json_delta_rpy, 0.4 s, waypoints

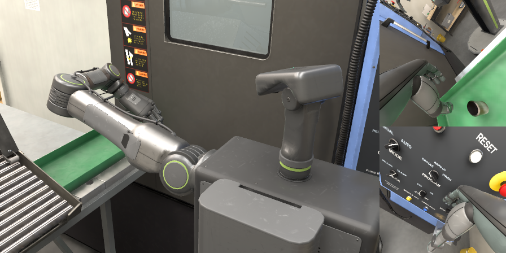R 337 -365 1290, 0 0 -100, 100 0 0, 114, tips 18 -13 147, 25 124 148, 5 125 149, -15 125 145, -33 123 122. L 438 704 1009, 34 0 -94, 0 100 0, 64, tips 18 -15 148, 25 -96 150, 5 -97 149, -14 -97 144, -33 -99 130. Camera -669 -224 1754, 75 49 -45, 55 -84 0

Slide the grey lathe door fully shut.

{"right": {"position": {"x": 0.0, "y": 0.2, "z": 0.1}, "rotation": {"roll": 0.0, "pitch": -0.1, "yaw": 0.0}}, "left": {"position": {"x": -0.1, "y": -19.4, "z": 57.1}, "rotation": {"roll": 2.7, "pitch": 5.8, "yaw": -5.8}, "grip": 0.63, "thumb": {"thumb_x": 0.1, "thumb_y": 4.0, "thumb_z": -0.1}, "index": {"index_x": 0.0, "index_y": -3.6, "index_z": 0.0}, "middle": {"middle_x": 0.0, "middle_y": -3.5, "middle_z": 0.0}, "ring": {"ring_x": 0.0, "ring_y": -4.1, "ring_z": -0.1}, "little": {"little_x": 0.0, "little_y": -4.0, "little_z": 0.0}}}
